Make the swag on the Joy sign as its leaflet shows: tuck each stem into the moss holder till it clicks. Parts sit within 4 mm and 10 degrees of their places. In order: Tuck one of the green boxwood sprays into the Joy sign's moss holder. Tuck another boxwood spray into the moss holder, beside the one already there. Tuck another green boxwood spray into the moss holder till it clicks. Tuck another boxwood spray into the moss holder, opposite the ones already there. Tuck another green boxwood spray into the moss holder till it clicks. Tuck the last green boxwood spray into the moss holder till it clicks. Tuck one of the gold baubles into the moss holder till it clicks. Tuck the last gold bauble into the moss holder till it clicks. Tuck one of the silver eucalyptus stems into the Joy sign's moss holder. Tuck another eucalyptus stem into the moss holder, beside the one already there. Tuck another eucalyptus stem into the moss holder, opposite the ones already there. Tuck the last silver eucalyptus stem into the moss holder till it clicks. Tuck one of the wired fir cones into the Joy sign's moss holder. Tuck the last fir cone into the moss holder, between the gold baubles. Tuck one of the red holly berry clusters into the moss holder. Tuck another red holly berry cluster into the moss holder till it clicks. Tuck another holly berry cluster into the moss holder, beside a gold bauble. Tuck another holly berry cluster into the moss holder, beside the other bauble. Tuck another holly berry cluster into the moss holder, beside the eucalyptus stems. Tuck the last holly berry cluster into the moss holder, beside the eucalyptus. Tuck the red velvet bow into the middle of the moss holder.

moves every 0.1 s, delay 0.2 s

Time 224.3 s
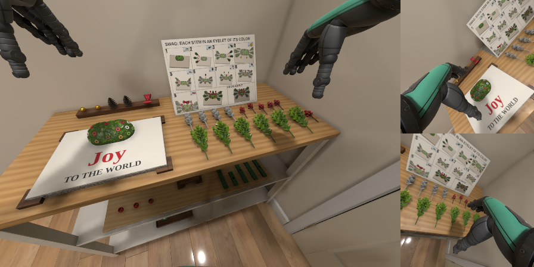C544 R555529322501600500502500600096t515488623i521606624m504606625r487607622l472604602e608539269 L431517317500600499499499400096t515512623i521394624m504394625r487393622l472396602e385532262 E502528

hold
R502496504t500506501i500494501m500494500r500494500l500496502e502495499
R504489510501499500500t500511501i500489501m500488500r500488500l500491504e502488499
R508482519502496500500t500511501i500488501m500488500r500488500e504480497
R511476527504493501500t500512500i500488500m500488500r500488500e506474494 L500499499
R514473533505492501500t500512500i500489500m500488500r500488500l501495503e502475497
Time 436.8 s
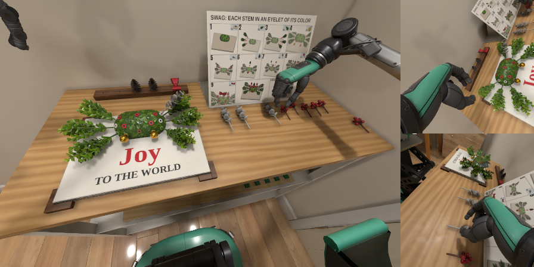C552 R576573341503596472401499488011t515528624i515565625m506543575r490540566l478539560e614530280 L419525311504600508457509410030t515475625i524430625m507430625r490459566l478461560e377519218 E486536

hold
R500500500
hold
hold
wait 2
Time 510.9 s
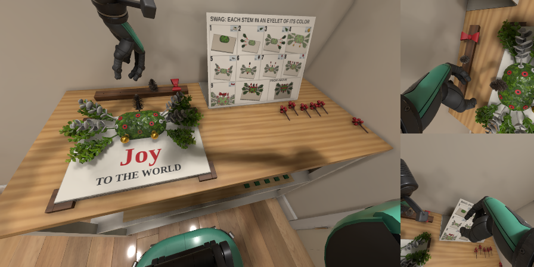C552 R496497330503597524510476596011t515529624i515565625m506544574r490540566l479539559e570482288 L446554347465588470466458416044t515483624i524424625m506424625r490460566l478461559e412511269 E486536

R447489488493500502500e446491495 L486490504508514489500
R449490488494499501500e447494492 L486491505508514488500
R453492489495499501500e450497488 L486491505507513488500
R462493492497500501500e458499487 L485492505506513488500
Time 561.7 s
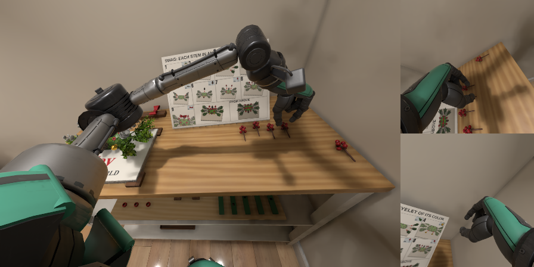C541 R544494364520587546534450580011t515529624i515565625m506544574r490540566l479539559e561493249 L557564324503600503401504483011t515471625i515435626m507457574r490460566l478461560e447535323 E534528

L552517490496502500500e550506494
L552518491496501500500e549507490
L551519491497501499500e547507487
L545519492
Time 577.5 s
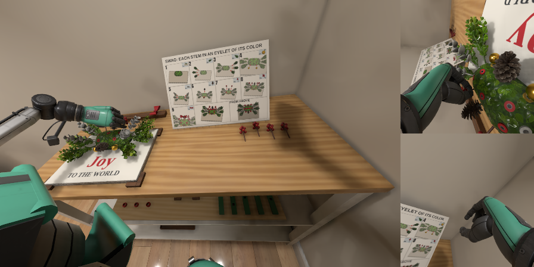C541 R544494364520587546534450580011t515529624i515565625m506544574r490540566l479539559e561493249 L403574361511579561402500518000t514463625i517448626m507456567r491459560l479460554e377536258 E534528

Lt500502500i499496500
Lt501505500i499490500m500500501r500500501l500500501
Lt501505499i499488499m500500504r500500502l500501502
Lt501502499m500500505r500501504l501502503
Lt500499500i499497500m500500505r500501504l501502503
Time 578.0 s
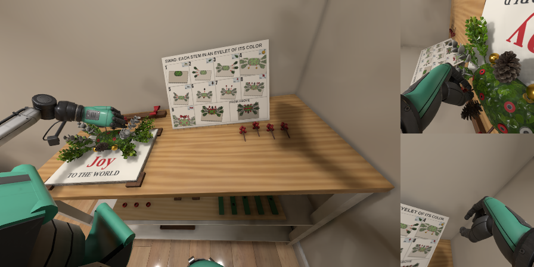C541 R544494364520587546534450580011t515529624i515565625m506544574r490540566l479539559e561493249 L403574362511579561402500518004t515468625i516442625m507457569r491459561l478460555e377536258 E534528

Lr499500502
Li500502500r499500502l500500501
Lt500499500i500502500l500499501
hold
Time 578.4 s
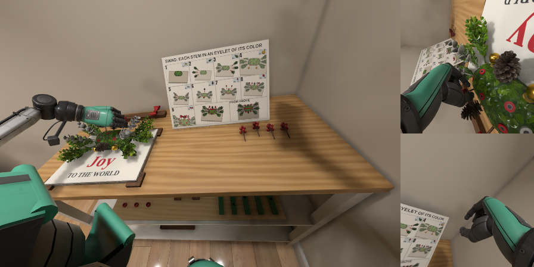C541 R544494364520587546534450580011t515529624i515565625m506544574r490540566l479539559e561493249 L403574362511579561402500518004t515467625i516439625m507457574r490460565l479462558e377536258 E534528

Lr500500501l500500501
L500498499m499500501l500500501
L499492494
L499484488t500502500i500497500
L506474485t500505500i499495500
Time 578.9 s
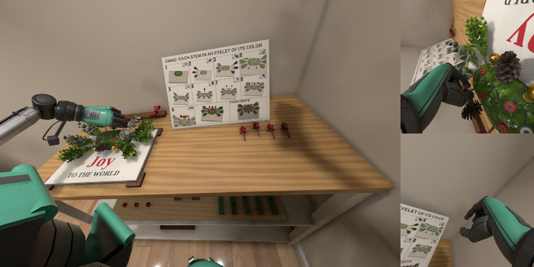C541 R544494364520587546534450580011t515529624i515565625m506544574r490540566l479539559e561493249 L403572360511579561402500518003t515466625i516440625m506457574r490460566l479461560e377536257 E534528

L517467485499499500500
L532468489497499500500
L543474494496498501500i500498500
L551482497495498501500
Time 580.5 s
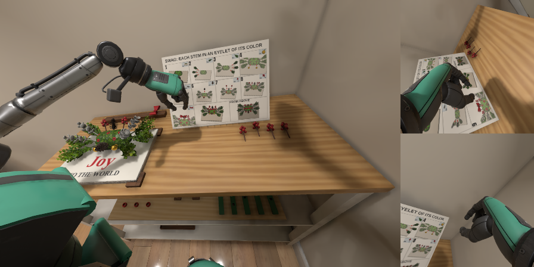C541 R544494364520587546534450580011t515529624i515565625m506544574r490540566l479539559e561493249 L480555351502594533400501503011t515471625i515435625m506456575r490460566l479461560e389530290 E534528

L555498497494497500500
L554499497494497500500
L554499496494497499500e544505533
L554499496494497499500e546502529
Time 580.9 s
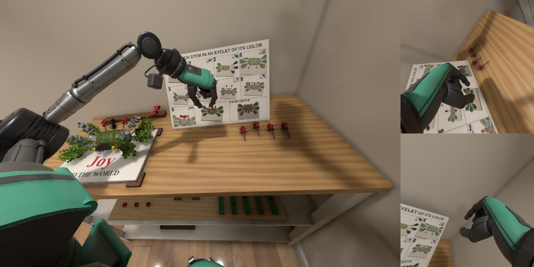C541 R544494364520587546534450580011t515529624i515565625m506544574r490540566l479539559e561493249 L503555350500597523400501498011t515471625i515435625m506456575r490460566l479461560e405535308 E534528

L555499497494497499500e547501525
L555500497493496499500
L554501497494496499500
L554504497494497499500
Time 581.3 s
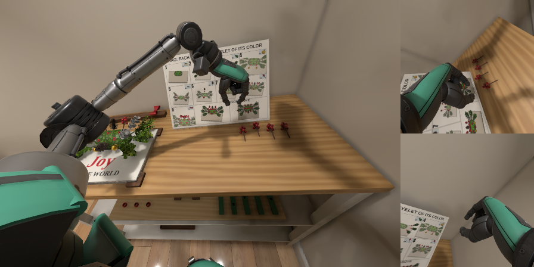C541 R544494364520587546534450580011t515529624i515565625m506544574r490540566l479539559e561493249 L526556349500599513400501493011t515471625i515435625m506456575r490460566l479461560e425536319 E534528

L554506497494497498500
L552511497494497498500
L549518497494497498500e543503503
L543529498495497498500e535507500
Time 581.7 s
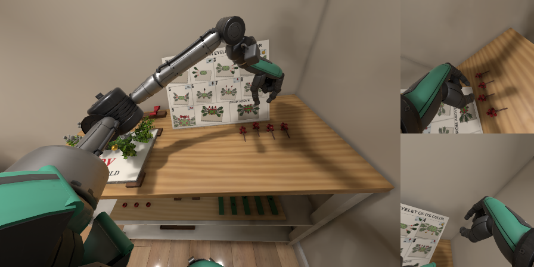C541 R544495364520587546534450580011t515529624i515565625m506544574r490540566l479539559e561493249 L546558347501600505401502489011t515471625i515435625m506456575r490460566l479461560e446538323 E534528

L536536499496498498500
L526538499498499499500
L518537499499499499500
L510530500
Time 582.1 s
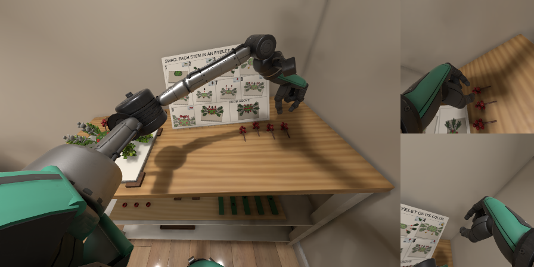C541 R544494364520587546534450580011t515529624i515565625m506544574r490540566l479539559e561493249 L562572346502600498401502486011t515471625i515435625m506456575r490460566l479461560e459542322 E534528

L504522500
L500511500
L499504500
hold
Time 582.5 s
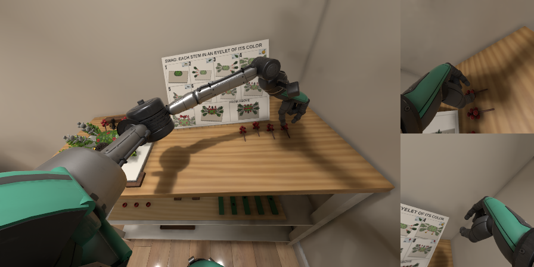C541 R544494364520587546534450580011t515529624i515565625m506544574r490540566l479539559e561493249 L565582346503600498401502486011t515471625i515435625m506456575r490460566l479461560e461546322 E534528

hold
hold
L500507500498503500500
L499513499497505500500
L499516499498504500500
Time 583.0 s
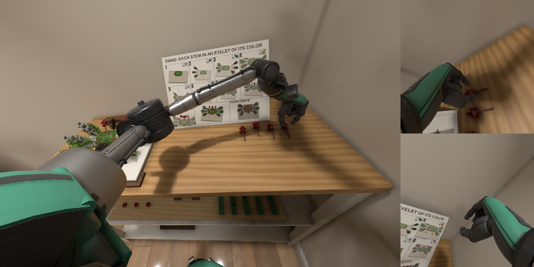C541 R544494364520587546534450580011t515529624i515565625m506544574r490540566l479539559e561493249 L565583346503600497401502487011t515471625i515435625m506456575r490460566l479461560e461547322 E534528

L500513499499502500500
L501510499
L500506499
L500504499
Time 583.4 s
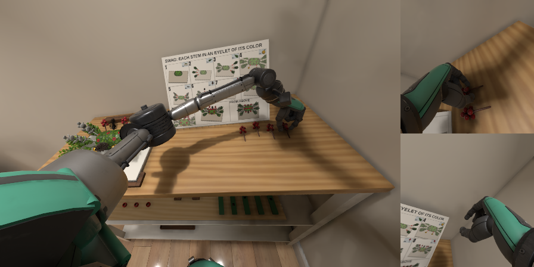C541 R544494364520587546534450580011t515529624i515565625m506544574r490540566l479539559e561493249 L565589346503600494400502491011t515471625i515435625m506456575r490460566l479461560e461550321 E534528

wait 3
Lt501501500
hold
hold
L500501500
L500499500t501498500i500503500
Lt500496500i500505500
Li500505500
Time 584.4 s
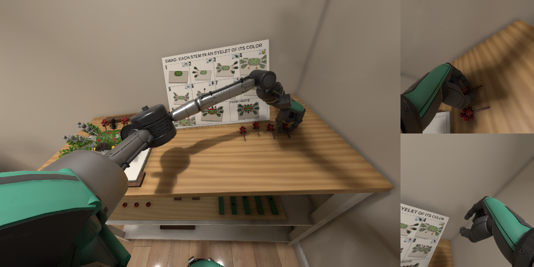C541 R544494364520587546534450580011t515529624i515565625m506544574r490540566l479539559e561493249 L565589346502600495400502491011t515471624i515435625m506456575r490460566l479461560e462550321 E534528

Lt500496500i501505500
Lt500496500i501505500
Lt500496500i501505500
Lt500496500i500505500
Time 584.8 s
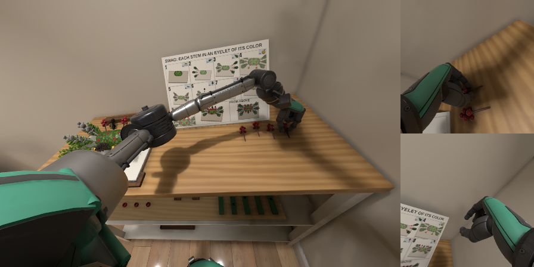C541 R544494364520587546534450580011t515529624i515565625m506544574r490540566l479539559e561493249 L565589346503600494400502491002t515466624i516442626m506457574r490460566l479461560e461550321 E534528

Lt500496500i500505500
Lt500496500i500505499
Lt500499500i501503499
Lt500499499i501503499m500500499r500500499l500500499
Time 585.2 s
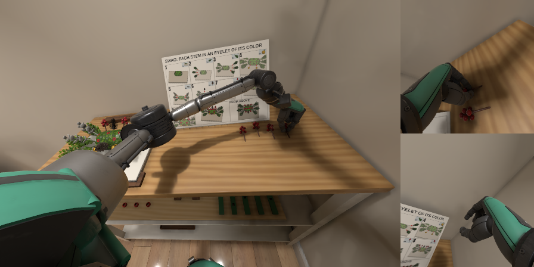C541 R544494364520587546534450580011t515529624i515565625m506544574r490540566l479539559e561493249 L565589346503600494400502491000t515463624i516446626m506457574r490460566l479461560e461550321 E534528

Lm500500498r500500498l500500498
Lt500498499i500502499
Lm501500498r500500498
hold
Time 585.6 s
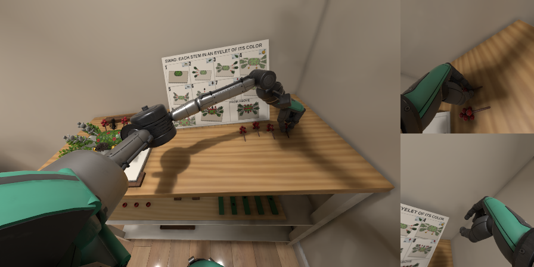C541 R544494364520587546534450580011t515529624i515565625m506544574r490540566l479539559e561493249 L565589346503600494400502491000t515463624i517447626m506456573r490460565l478461558e461550321 E534528

hold
hold
Lt500496499i500503499m500500499r500499499l501499499
L499499499t501496499m500500498
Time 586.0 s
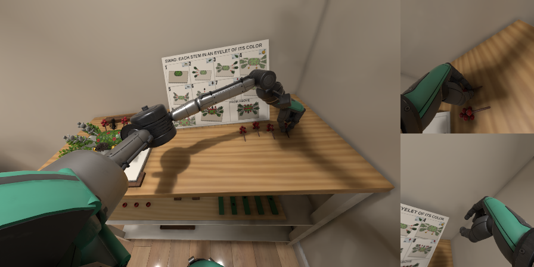C541 R544494364520587546534450580011t515529624i515565625m506544574r490540566l479539559e561493249 L565589346503600494400502491000t515463624i517447625m507456572r490460564l478461558e461550321 E534528

L499496499r500499498l501499499
L500491500l500500499e500493502
L500485500
L500480500m500500499
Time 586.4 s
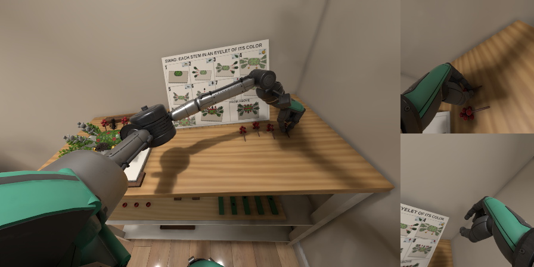C541 R544494364520587546534450580011t515529624i515565625m506544574r490540566l479539559e561493249 L565588346503600494400502491000t515463624i516447625m507456570r490459562l479460557e461549321 E534528

L500480500
L500483500
L500490500
hold
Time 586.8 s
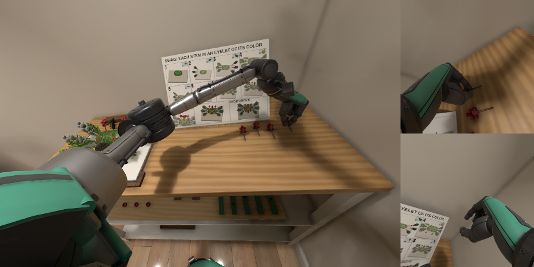C541 R544494364520587546534450580011t515529624i515565625m506544574r490540566l479539559e561493249 L565580346503600494400502491000t515463624i516447625m507456569r490459562l479460556e461545322 E534528

hold
hold
hold
L490498499
L480496499
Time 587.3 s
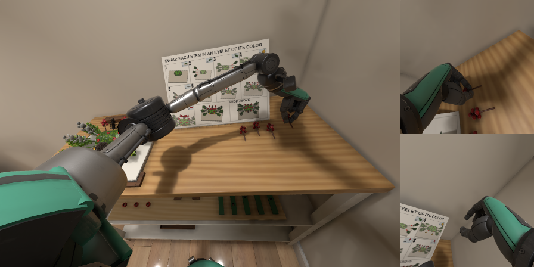C541 R544494364520587546534450580011t515529624i515565625m506544574r490540566l479539559e561493249 L565579346503600494400502491000t515463624i516447625m507456569r490459562l479460556e462545322 E534528

L467495499
L457496498
L449498498e451499499
L446498498e448497495
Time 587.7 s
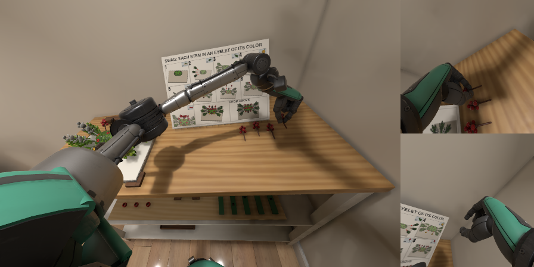C541 R544494364520587546534450580011t515529624i515565625m506544574r490540566l479539559e561493249 L552577345503600495400502491000t515463624i516447625m507456569r490459562l479460556e449546322 E534528

L445499498
L444499498
L444500498
L444500498
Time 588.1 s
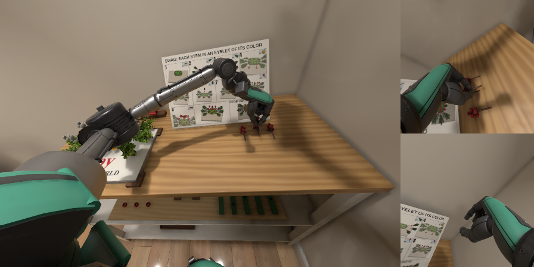C541 R544494364520587546534450580011t515529624i515565625m506544574r490540566l479539559e561493249 L533577344503600495400503491000t515463624i516447625m507456569r490459562l479460556e427545319 E534528

L444501498
L444503498
L444504497
L444506498
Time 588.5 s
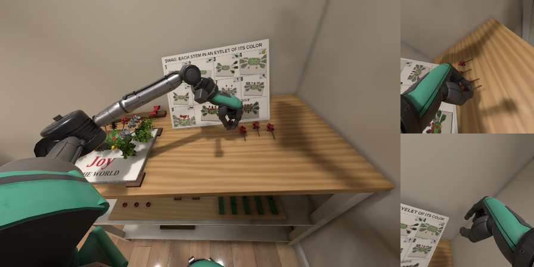C541 R544494364520587546534450580011t515529624i515565625m506544574r490540566l479539559e561493249 L506577343503600495400503491000t515463624i516447625m507456569r490459562l479460556e407541309 E534528

L445509498498500501500
L447512498
L454514498499500500500
L464516499
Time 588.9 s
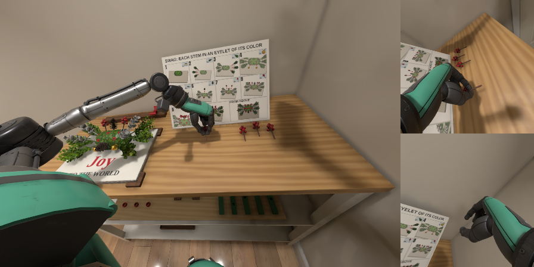C541 R544494364520587546534450580011t515529624i515565625m506544574r490540566l479539559e561493249 L486580342503600495400502490000t515463624i516447625m507456569r490459562l479460556e392533295 E534528

L479516499
L491514500
L498508500
hold
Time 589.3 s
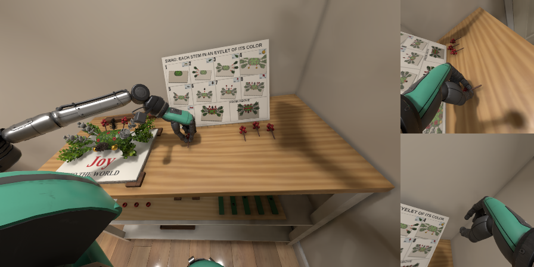C541 R544494364520587546534450580011t515529624i515565625m506544574r490540566l479539559e561493249 L474586341503600494400502490000t515463624i516447625m507456569r490459562l479460556e388529288 E534528

hold
hold
L500500500
hold
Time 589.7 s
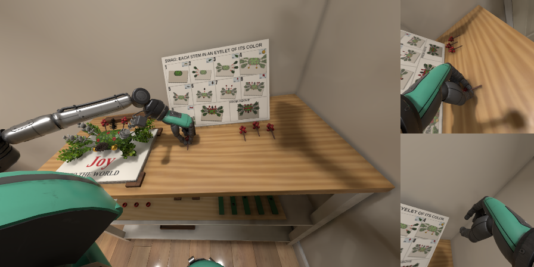C541 R544494364520587546534450580011t515529624i515565625m506544574r490540566l479539559e561493249 L473588341503600494400502490000t515463624i516447625m507456569r490459562l479460556e388529289 E534528

hold
hold
L500491497
L500483495
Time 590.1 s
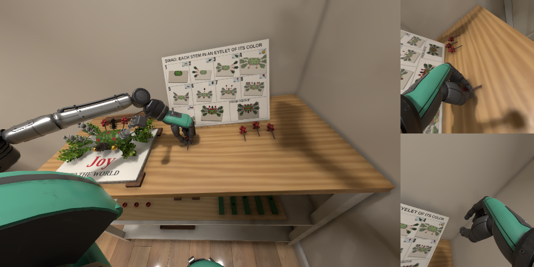C541 R544494364520587546534450580011t515529624i515565625m506544574r490540566l479539559e561493249 L473588342503600494400502490000t515463624i516447625m507456569r490459562l479460556e388529289 E534528

L499478494e497500495
L499479494
L500487496
hold
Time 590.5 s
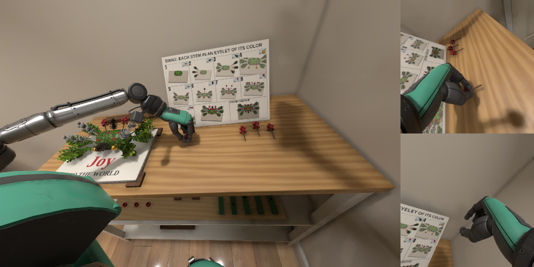C541 R544494364520587546534450580011t515529624i515565625m506544574r490540566l479539559e561493249 L473581340503600494400502490000t515463624i516447625m507456569r490459562l479460556e387529286 E534528

hold
hold
L501499500
L502499500 B500500501
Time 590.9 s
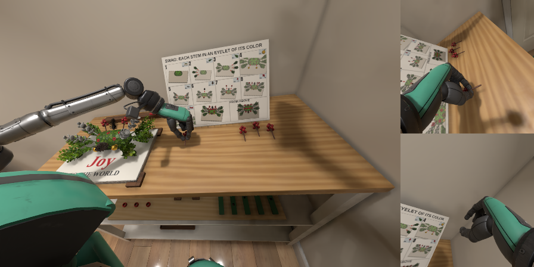C541 R544494364520587546534450580011t515529624i515565625m506544574r490540566l479539559e561493249 L473579339503600494400502490000t515463624i516447625m507456569r490459562l479460556e387528286 E534528

L503499500 B500500502
L504500500500501500500 B500500504
L505500500 B500500505
L505500500500502500500 B500500506
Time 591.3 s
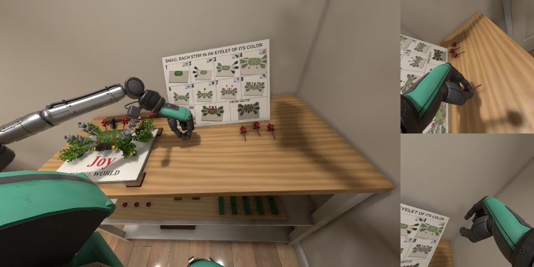C541 R544494364520587546534450580011t515529624i515565625m506544574r490540566l479539559e561493249 L474579339503600494400502491000t515463624i516447625m507456569r490459562l479460556e387529287 E534528

L507499499 B501500507
L508499499500502500500 B501501509
L510499500 B500501510
L510500500500502500500 B500500511
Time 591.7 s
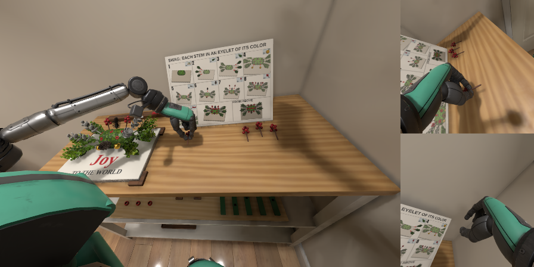C541 R544494364520587546534450580011t515529624i515565625m506544574r490540566l479539559e561493249 L477579339503600494400502493000t515463624i516447625m507456569r490459562l479460556e388530290 E534528

L511500499501502500500 B501500511
L512499499501503500500 B501500512
L513500499500503500500 B500501514
L513500499500503500500 B500501515
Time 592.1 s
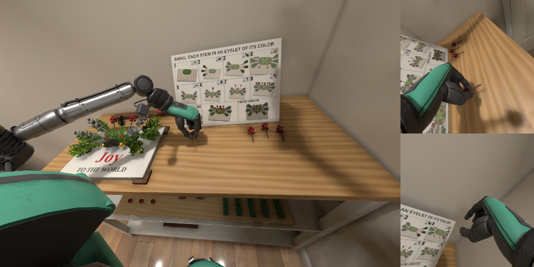C541 R544494364520587546534450580011t515529624i515565625m506544574r490540566l479539559e561493249 L482579339502600494400502497000t515463624i516447625m507456569r490459562l479460556e391532293 E534528

L514499499500503500500 B501501515
L516499499500503500500 B501500516
L518499498500503500500 B501500518
L518499498500504500500 B501500519
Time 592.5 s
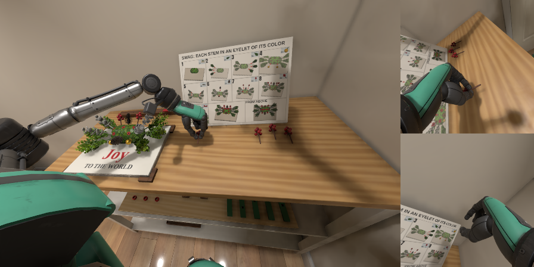C541 R544494364520587546534450580011t515529624i515565625m506544574r490540566l479539559e561493249 L488579339502600494400502501000t515463624i516447625m507456569r490459562l479460556e395535298 E534528

L517499498500504499500 B501501519
L518500497500504499500 B500501519
L519500496501504500500 B501501520
L520499496501504500500 B501500522
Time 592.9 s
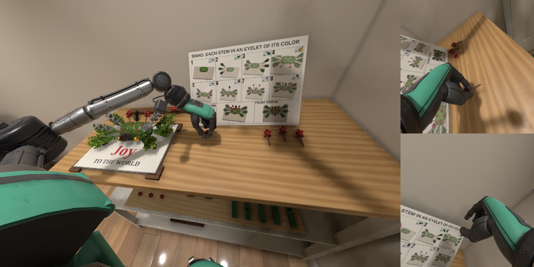C541 R544494364520587546534450580011t515529624i515565625m506544574r490540566l479539559e561493249 L494579338502600494400502506000t515463624i516447625m507456569r490459562l479460556e399538303 E534528

L521499496500504500500 B501500522
L522500496500504500500 B501501522
L522499495500504500500 B501501523
L521500495500505500500 B501501524
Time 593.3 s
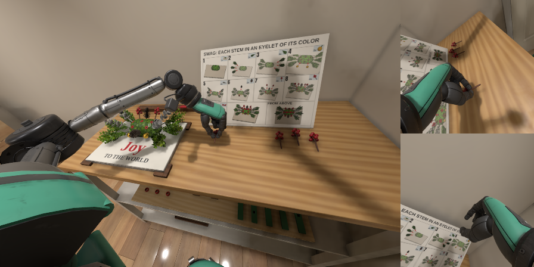C541 R544494364520587546534450580011t515529624i515565625m506544574r490540566l479539559e561493249 L503579337501600494401502512000t515463624i516447625m507456569r490459562l479460556e406541308 E534528

L522499494500505500500 B501501524
L523499493501505500500 B501501524
L523500493500505499500 B501500525
L523500492500505499500 B501501526
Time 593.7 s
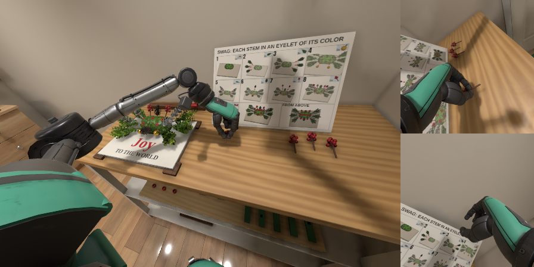C541 R544494364520587546534450580011t515529624i515565625m506544574r490540566l479539559e561493249 L514579334500600494402502520000t515463624i516447625m507456569r490459562l479460556e415544313 E534528

L523499492500505500500 B501501526
L522499492501505500500 B501501525
L522499491501505500500 B501501526
L523499490500505500500e521500507 B501501526
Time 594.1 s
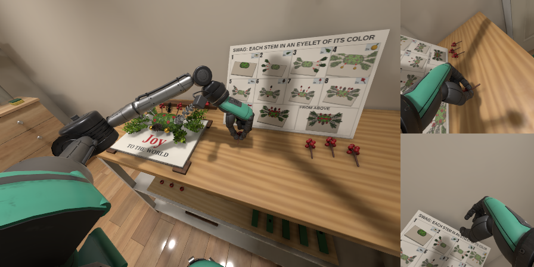C541 R544494364520587546534450580011t515529624i515565625m506544574r490540566l479539559e561493249 L522579332500600493404502526000t516463624i516447625m507456569r490459562l479460556e423547317 E534528

L523500490500505500500 B501500526
L523499490500505499500 B501500526
L523500489500505499500 B501501526
L522499489500505500500 B501501526
